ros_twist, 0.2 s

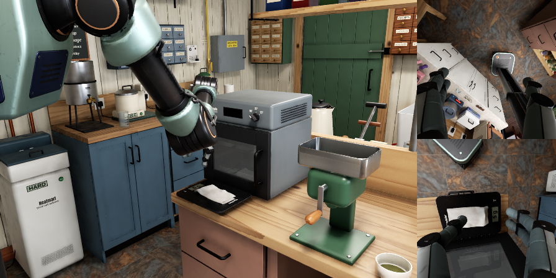R 545 -342 154, 5 18 -98, 71 69 16, 69, tips 0 -44 145, 12 43 147, -12 43 146. L 314 326 528, 0 0 -100, 0 -100 0, 126, tips 0 75 145, 12 -74 147, -12 -74 147. Camera -492 -395 519, 96 1 -28, 0 -100 -4

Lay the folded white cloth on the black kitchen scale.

right_twist: {linear: {x: -0.029, y: 0.034, z: 0.062}, angular: {x: 0.00, y: 0.00, z: 0.00}}
right_gripper: {position: 0.070}
right_thumb: {thumb_x: 0.000, thumb_y: 0.000, thumb_z: 0.000}
right_index: {index_x: 0.000, index_y: 0.000, index_z: 0.000}
right_middle: {middle_x: 0.000, middle_y: 0.000, middle_z: 0.000}
left_twist: {linear: {x: 0.000, y: 0.000, z: 0.000}, angular: {x: 0.00, y: 0.00, z: 0.00}}
left_gripper: {position: 0.126}
left_thumb: {thumb_x: 0.000, thumb_y: 0.000, thumb_z: 0.000}
left_index: {index_x: 0.000, index_y: 0.000, index_z: 0.000}
left_middle: {middle_x: 0.000, middle_y: 0.000, middle_z: 0.000}
